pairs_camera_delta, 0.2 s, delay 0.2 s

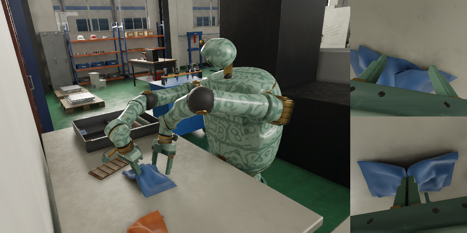R -157 226 954, 27 82 50, -70 -19 68, 2. L -64 231 1032, -15 98 10, 70 18 -69, 84. Base. Camera 570, -7 -94 -32

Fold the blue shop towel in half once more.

R: position x=+0 y=+0 z=+0 grip=-2 | L: position x=+15 y=-14 z=+4 rotation rx=+0.1 ry=-0.2 rz=+0.3 grip=+1 | base forward=+0 left=+0 turn_left=+0.0
